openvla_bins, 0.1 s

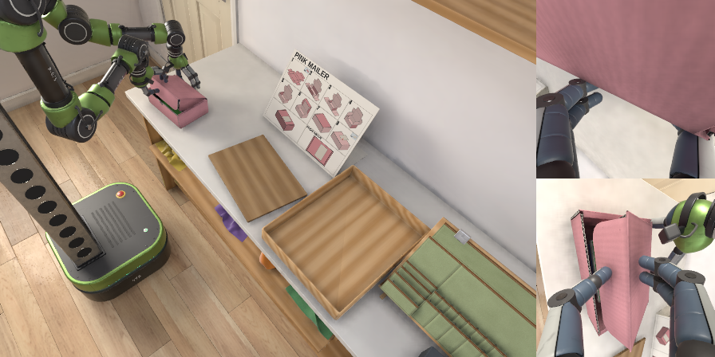R -429 -373 1461, 27 2 96, 53 -84 -13, 34, tips 0 -26 146, 12 25 147, -12 25 147. L -334 -397 1593, 34 79 51, -68 -17 72, 60, tips 0 39 145, 12 -38 146, -12 -38 147. Base. Camera 1089, 4 -60 -80

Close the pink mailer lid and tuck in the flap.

127 133 132 128 127 129 68 128 128 128 128 128 128 128 128 128 128 128 128 128 128 128 121 128 128 128 128 128 128 128 128 128 128 128 128
